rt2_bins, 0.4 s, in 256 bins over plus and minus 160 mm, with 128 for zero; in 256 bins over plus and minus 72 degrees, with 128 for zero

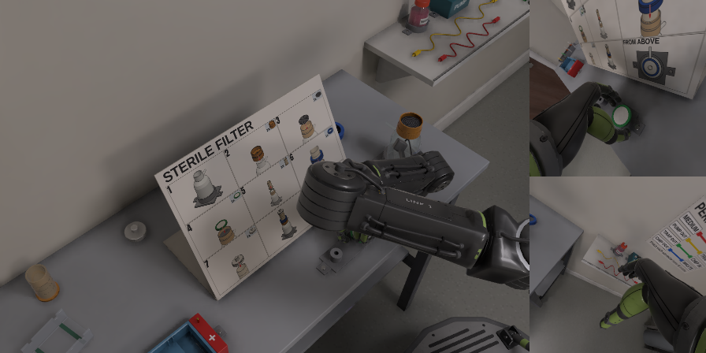R 520 -245 1111, 0 0 -100, 97 25 0, 96, tips 15 -12 123, 21 106 124, 4 106 125, -13 107 122, -28 104 102. L 320 320 824, 1 2 -100, -17 -98 -2, 56, tips 15 -12 124, 24 -83 125, 6 -82 125, -10 -40 66, -21 -39 60. Base. Camera -212 759 1792, 60 -24 -76, -38 -93 0

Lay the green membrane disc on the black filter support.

0 128 128 128 128 128 128 0 128 128 128 128 128 128 128 128 128 128 128 128 128 128 128 128 128 127 128 128 128 129 128 124 128 128 132 128 128 132 128 128 128 128 128 128 128 128 128 128
